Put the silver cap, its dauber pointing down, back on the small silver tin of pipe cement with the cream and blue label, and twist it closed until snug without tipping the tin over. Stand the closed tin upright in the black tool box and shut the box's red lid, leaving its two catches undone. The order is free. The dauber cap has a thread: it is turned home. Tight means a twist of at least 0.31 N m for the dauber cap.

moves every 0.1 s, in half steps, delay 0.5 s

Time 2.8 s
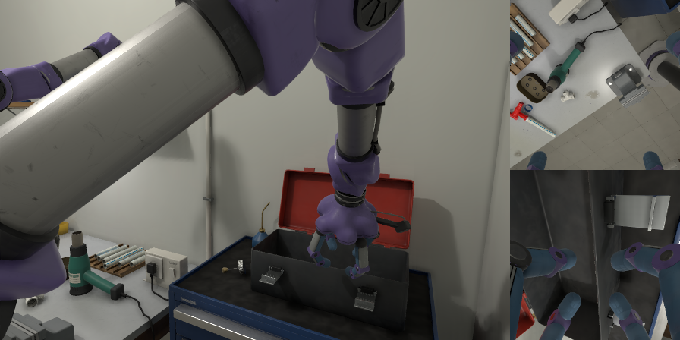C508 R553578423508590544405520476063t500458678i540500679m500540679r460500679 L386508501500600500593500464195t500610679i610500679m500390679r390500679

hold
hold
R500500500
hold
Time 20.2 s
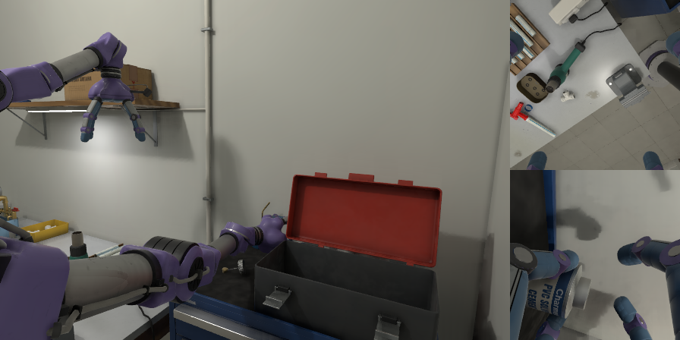C508 R540593512578515560540413470067t500461680i548500678m500548679r436502679 L386509501500600500593500464195t500610679i610500679m500390679r390500679

R490492499500502500500
R481488495501504502500
R470484492503506501500
R457488485504510503500
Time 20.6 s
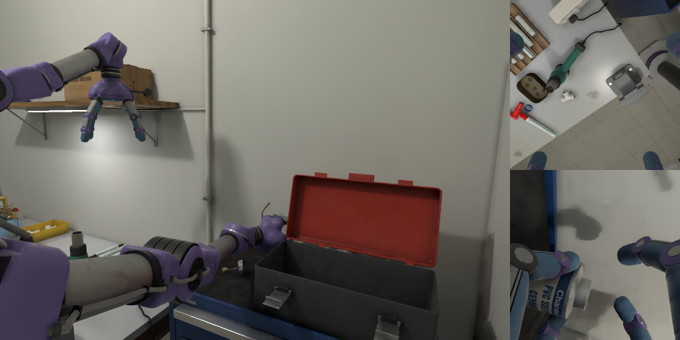C508 R540593512578515560540413470065t500463679i548500678m500548679r436503679 L386509501500600500593500464195t500610679i610500679m500390679r390500679

R444486481504512503500
R433492478504512503500
R430500477504512503500
R441504481504510503500
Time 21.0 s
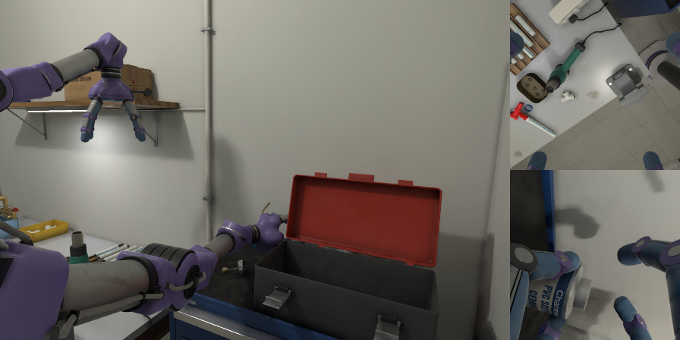C508 R536591511580516558540414469066t500463679i548500678m500548679r436503679 L386509501500600500593500464195t500610679i610500679m500390679r390500679

R457504485503508501500
R476510490
R489516497
R496514500
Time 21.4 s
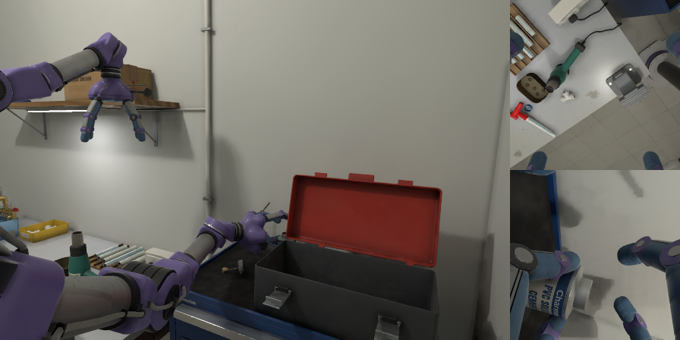C508 R523590506584516552539416464066t500463679i548500678m500548679r436503679 L386509501500600500593500464195t500610679i610500679m500390679r390500679

R498508501
hold
R500502500
hold
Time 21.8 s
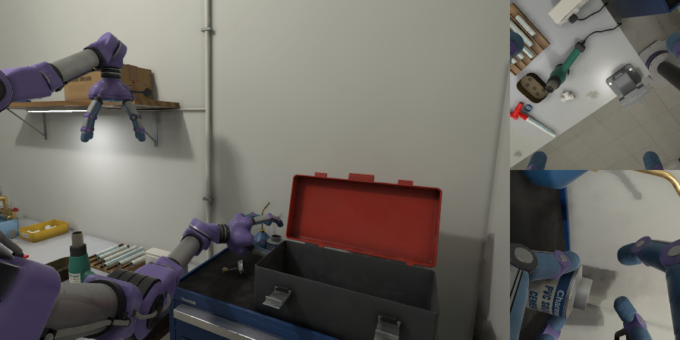C508 R517592504585516550538416461066t500463679i548500678m500548679r436503679 L386509501500600500593500464195t500610679i610500679m500390679r390500679

hold
hold
Rt500499500r507498499
Rt500499500r502499500
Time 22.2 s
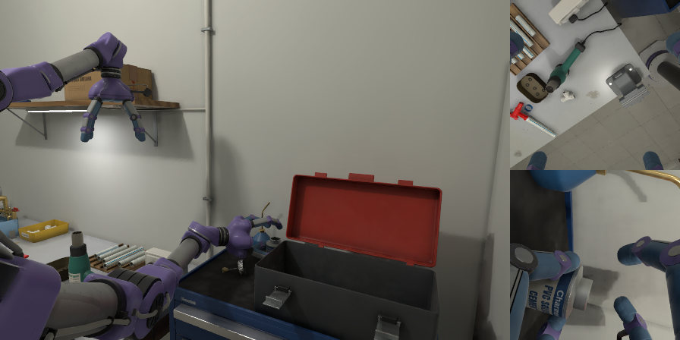C508 R517593504585516550538416461065t500463679i548500678m500548679r436503679 L386509501500600500593500464195t500610679i610500679m500390679r390500679

Ri501500500m500501500r499500500
Rt500497500i504500500m500504500r497500500
Rt500495500i506500500m500506500r495500500
Rt500480499i516500500m500516500r483498499
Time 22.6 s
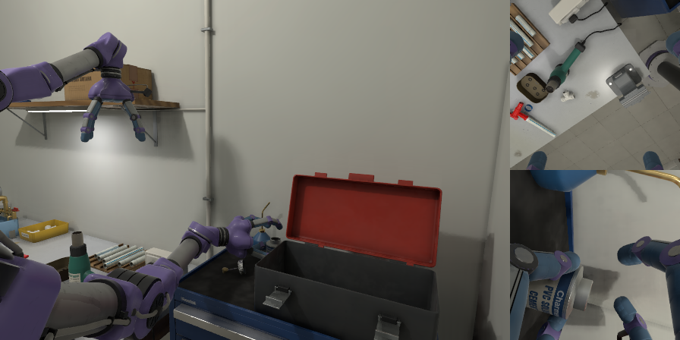C508 R517593504585516550538416461065t500463679i548500678m500548679r436503679 L386509501500600500593500464195t500610679i610500679m500390679r390500679

Rt500470500i527500500m500526500r473497499
Rt500470500i521500500m500521500r480497500
Ri512500500r492498500
Ri503500500r504499500
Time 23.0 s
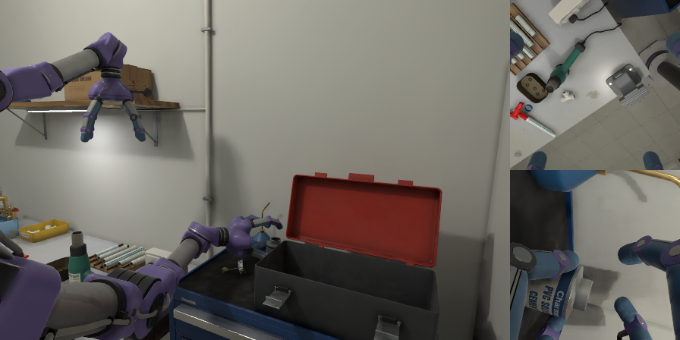C508 R517593504585516550538416461072t500459679i551500678m500551679r433503679 L386509501500600500593500464195t500610679i610500679m500390679r390500679

Rr508500500
Rr510500500
Rr510500500
Rr508500500
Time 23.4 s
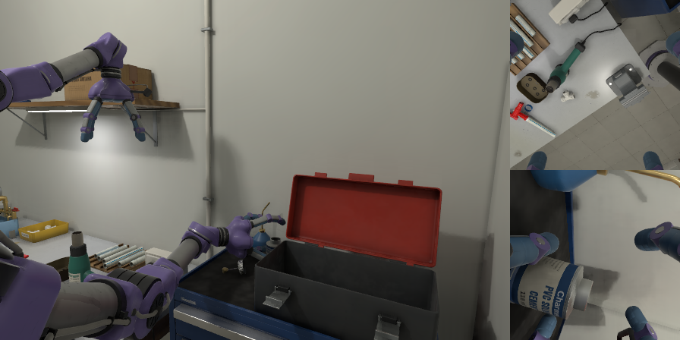C508 R517593504585516550538416461127t500427679i574500679m500574679r410500679 L386509501500600500593500464195t500610679i610500679m500390679r390500679

R500500500498500501500
R496496500489502504500
R490490499476504507500
R478484498462504510500
